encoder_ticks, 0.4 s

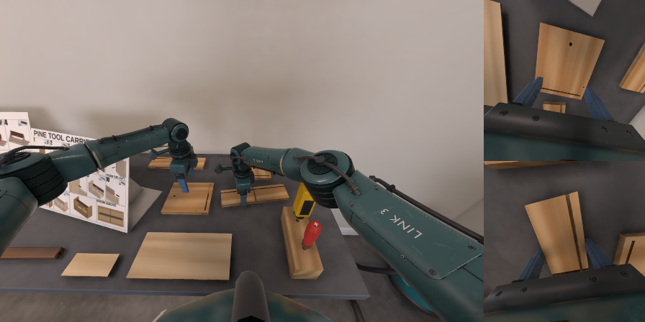R joints 81 -12 -124 31 -66 67 -60, 567 19 15, 0 0 -100, 98 18 0, 75. L joints 79 34 -87 73 82 -84 -50, 557 216 102, 0 0 -100, 100 2 0, 80. Torso joints 437. Base. Head 2 39. Camera 115 3 556, 78 3 -63, 4 -100 0
2972,1911,639,2399,1299,2808,1368,75,2949,2438,1057,2877,2985,1087,1478,80,437,0,0,2048,2071,2489

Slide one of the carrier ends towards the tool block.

3007,1929,645,2450,1300,2814,1393,65,2947,2438,1057,2877,2984,1088,1478,80,437,0,0,2048,2071,2489
